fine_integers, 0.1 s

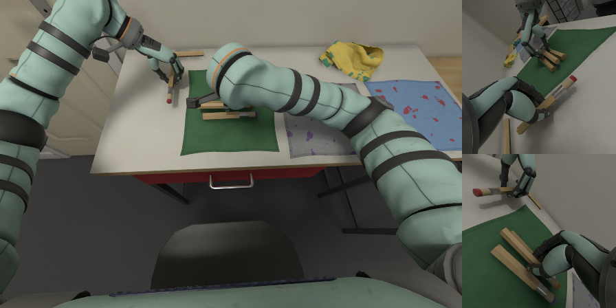R 499 -16 882, 2 0 -100, 100 0 2, 11, tips 13 26 105, 18 50 106, 4 49 106. L 589 139 886, 0 -3 -100, 1 100 -3, 10, tips 13 -28 104, 18 -50 105, 4 -51 105. Base. Head -3 52. Camera 191 -4 1243, 41 -4 -91, -6 -100 1
49898,-1552,88243,22122,22050,205,1136,1313,2571,10488,1780,4986,10593,380,4947,10588,58932,13854,88642,-102,-31372,415,998,1262,-2794,10439,1757,-5026,10508,379,-5078,10507,0,0,0,-581,9022

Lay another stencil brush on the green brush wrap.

49896,-1666,88154,22048,22126,193,982,1313,2566,10488,1779,4985,10592,380,4947,10588,58926,13844,88647,-103,-31372,406,0,1338,-3771,10151,1736,-4337,10283,391,-4623,10317,-5,8,5,-581,9022
